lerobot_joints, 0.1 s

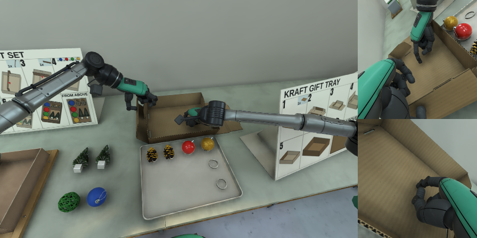R joints 73 59 -88 113 -148 59 -108, 523 -188 7, 5 1 -100, 100 -1 5, 0, tips 32 78 94, 29 110 121, 5 41 64, -10 38 59, -22 38 54. L joints 81 20 -71 58 108 -69 -63, 587 0 96, 0 -12 -99, 3 99 -12, 28, tips 16 -17 107, 16 -76 108, 6 -43 74, -10 -40 66, -22 -39 59. Torso joints 230. Base. Head -14 38. Camera 141 -20 483, 67 -19 -72, -24 -97 3
{"right_j1.pos": 73.5, "right_j2.pos": 58.7, "right_j3.pos": -88.1, "right_j4.pos": 113.3, "right_j5.pos": -147.8, "right_j6.pos": 59.0, "right_j7.pos": -108.2, "right_grip.pos": 0, "right_thumb_x.pos": 32.2, "right_thumb_y.pos": 77.9, "right_thumb_z.pos": 94.0, "right_index_x.pos": 28.8, "right_index_y.pos": 109.8, "right_index_z.pos": 121.2, "right_middle_x.pos": 5.1, "right_middle_y.pos": 40.6, "right_middle_z.pos": 63.7, "right_ring_x.pos": -9.9, "right_ring_y.pos": 37.7, "right_ring_z.pos": 58.7, "right_little_x.pos": -21.9, "right_little_y.pos": 37.7, "right_little_z.pos": 54.4, "left_j1.pos": 81.1, "left_j2.pos": 19.7, "left_j3.pos": -71.1, "left_j4.pos": 58.3, "left_j5.pos": 107.6, "left_j6.pos": -69.4, "left_j7.pos": -62.7, "left_grip.pos": 29, "left_thumb_x.pos": 15.8, "left_thumb_y.pos": -17.0, "left_thumb_z.pos": 106.5, "left_index_x.pos": 16.0, "left_index_y.pos": -76.5, "left_index_z.pos": 107.7, "left_middle_x.pos": 6.2, "left_middle_y.pos": -43.3, "left_middle_z.pos": 74.2, "left_ring_x.pos": -9.9, "left_ring_y.pos": -40.0, "left_ring_z.pos": 66.0, "left_little_x.pos": -21.7, "left_little_y.pos": -39.0, "left_little_z.pos": 59.4, "t1.pos": 230.3, "forward.pos": 0.0, "left.pos": 0.0, "turn_left.pos": 0.0, "pan.pos": -13.9, "tilt.pos": 38.0}

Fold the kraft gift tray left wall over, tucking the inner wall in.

{"right_j1.pos": 73.7, "right_j2.pos": 57.3, "right_j3.pos": -88.8, "right_j4.pos": 111.0, "right_j5.pos": -144.5, "right_j6.pos": 59.6, "right_j7.pos": -110.7, "right_grip.pos": 0, "right_thumb_x.pos": 32.6, "right_thumb_y.pos": 78.4, "right_thumb_z.pos": 93.9, "right_index_x.pos": 29.5, "right_index_y.pos": 97.7, "right_index_z.pos": 125.3, "right_middle_x.pos": 5.0, "right_middle_y.pos": 40.6, "right_middle_z.pos": 63.6, "right_ring_x.pos": -10.2, "right_ring_y.pos": 37.0, "right_ring_z.pos": 59.4, "right_little_x.pos": -21.6, "right_little_y.pos": 37.8, "right_little_z.pos": 54.3, "left_j1.pos": 81.6, "left_j2.pos": 17.2, "left_j3.pos": -71.2, "left_j4.pos": 56.7, "left_j5.pos": 107.0, "left_j6.pos": -69.1, "left_j7.pos": -61.8, "left_grip.pos": 29, "left_thumb_x.pos": 15.9, "left_thumb_y.pos": -17.4, "left_thumb_z.pos": 105.9, "left_index_x.pos": 16.4, "left_index_y.pos": -76.3, "left_index_z.pos": 107.0, "left_middle_x.pos": 6.2, "left_middle_y.pos": -43.4, "left_middle_z.pos": 74.7, "left_ring_x.pos": -9.9, "left_ring_y.pos": -40.1, "left_ring_z.pos": 66.5, "left_little_x.pos": -21.5, "left_little_y.pos": -39.0, "left_little_z.pos": 59.5, "t1.pos": 229.7, "forward.pos": 0.0, "left.pos": 0.0, "turn_left.pos": 0.0, "pan.pos": -13.9, "tilt.pos": 38.0}
